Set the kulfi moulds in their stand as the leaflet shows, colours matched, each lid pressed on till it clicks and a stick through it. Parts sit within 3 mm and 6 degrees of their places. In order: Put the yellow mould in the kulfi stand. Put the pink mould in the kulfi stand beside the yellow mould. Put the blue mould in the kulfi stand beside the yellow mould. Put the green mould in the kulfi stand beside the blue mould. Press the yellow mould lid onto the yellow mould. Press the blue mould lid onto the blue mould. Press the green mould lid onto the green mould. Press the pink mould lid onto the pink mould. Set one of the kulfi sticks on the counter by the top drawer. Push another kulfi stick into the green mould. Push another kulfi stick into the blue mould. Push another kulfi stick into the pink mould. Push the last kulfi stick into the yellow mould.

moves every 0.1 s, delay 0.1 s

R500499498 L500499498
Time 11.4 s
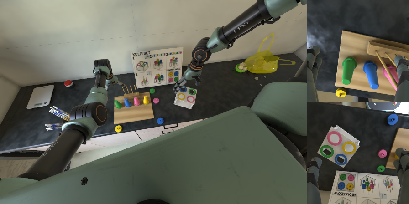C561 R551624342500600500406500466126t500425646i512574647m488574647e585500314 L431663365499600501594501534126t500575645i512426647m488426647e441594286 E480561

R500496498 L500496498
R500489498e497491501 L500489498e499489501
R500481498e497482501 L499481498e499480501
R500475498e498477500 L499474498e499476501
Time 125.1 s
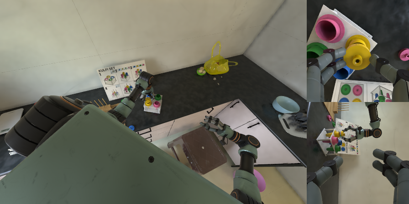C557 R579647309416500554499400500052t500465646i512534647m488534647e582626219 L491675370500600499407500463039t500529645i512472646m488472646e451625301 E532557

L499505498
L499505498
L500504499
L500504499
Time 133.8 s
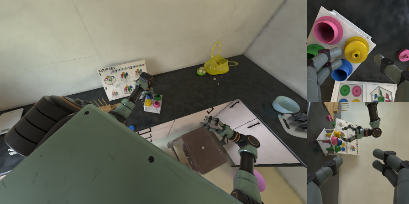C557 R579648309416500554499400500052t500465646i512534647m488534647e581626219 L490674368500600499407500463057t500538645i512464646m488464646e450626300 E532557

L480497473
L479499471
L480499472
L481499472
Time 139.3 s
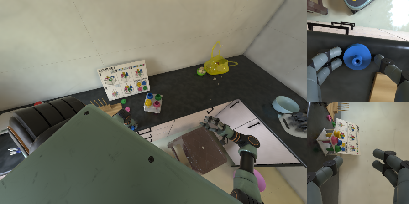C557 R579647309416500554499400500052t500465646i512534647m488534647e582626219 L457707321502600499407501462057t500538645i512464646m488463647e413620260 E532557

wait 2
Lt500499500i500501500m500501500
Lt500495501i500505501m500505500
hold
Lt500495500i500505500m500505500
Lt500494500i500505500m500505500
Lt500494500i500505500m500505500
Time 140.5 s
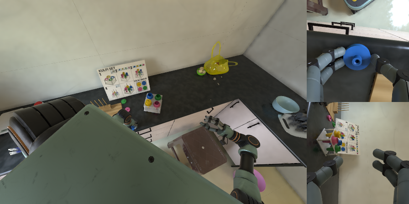C557 R579647309416500554499400500052t500465646i512534647m488534647e582626219 L457707321502600499407501462043t500530646i512470647m488469647e413620260 E532557

Lt500483495i500512497m500511497
Lt500481494i500515497m500514497
hold
Lt500483495
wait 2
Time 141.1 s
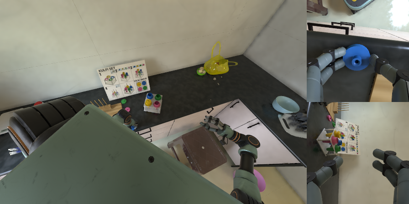C557 R579647309416500554499400500052t500465646i512534647m488534647e582626219 L457707321502600499407501462039t500528645i512472646m488470646e413620260 E532557

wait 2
L500496500
L500491500
L500486500
L501483501
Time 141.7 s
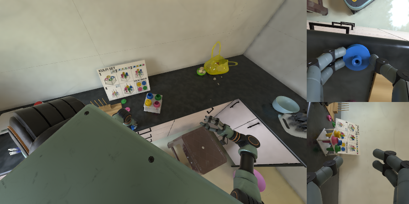C557 R579647309416500554499400500052t500465646i512534647m488534647e582626219 L457705321502600499407501462039t500528645i512472646m488470646e412620260 E532557

L502480504
L504478507
L506477512
L508476516
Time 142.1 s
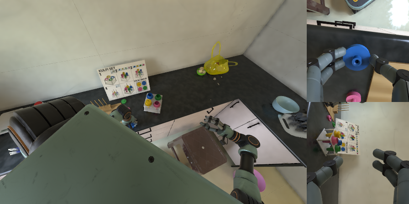C557 R579647309416500554499400500052t500465646i512534647m488534647e582626219 L459695325502600499407501462039t500528645i512472646m488470646e409618265 E532557

L510475518
L511475519
L512477520
L512478520
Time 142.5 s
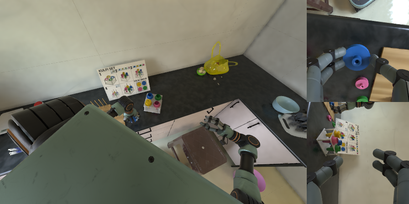C557 R579647309416500554499400500052t500465646i512534647m488534647e582626219 L463686332502600499407501462039t500528645i512472646m488470646e409619272 E532557

L513479521
L513479522
L513480522
L513482522
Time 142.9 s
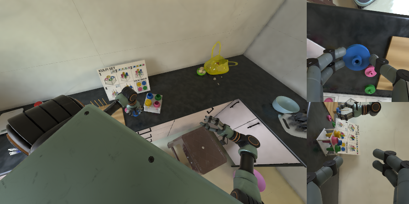C557 R579647309416500554499400500052t500465646i512534647m488534647e582626219 L469677342502600499407501462039t500528645i512472646m488470646e415621281 E532557

L513487524
L514491526
L515495527
L516499527
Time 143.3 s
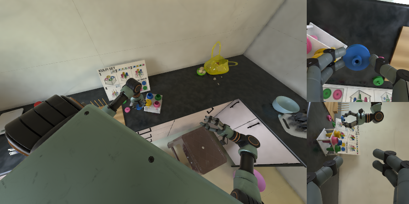C557 R579647309416500554499400500052t500465646i512534647m488534647e582626219 L475672353502600498407501462039t500528645i512472646m488470646e425624290 E532557

L516500527
L516499527
L515499527
L515500527
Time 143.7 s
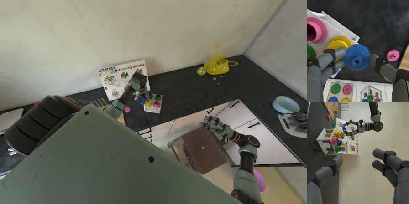C557 R579647309416500554499400500052t500465646i512534647m488534647e582626219 L483672367502600498407501462039t500528645i512472646m488470646e441624300 E532557

L516500528
L516499527
L515499525
L512499522
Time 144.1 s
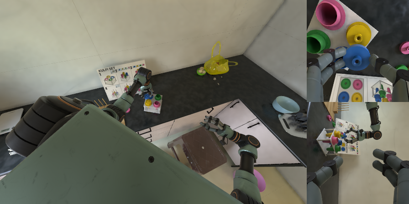C557 R579648309416500554499400500052t500465646i512534647m488534647e582626219 L490672379501600498407501462039t500528645i512472646m488470646e452621309 E532557

L510498518
L508498514
L505499510
L504499507
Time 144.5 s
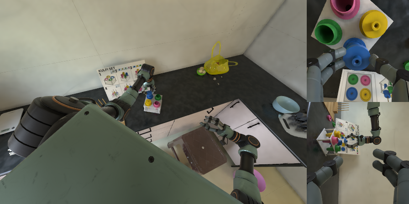C557 R579647309416500554499400500052t500465646i512534647m488534647e581626218 L494672386501600498407501462039t500528645i512472646m488470646e457618314 E532557

L502499503
hold
L499499499
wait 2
L499502499
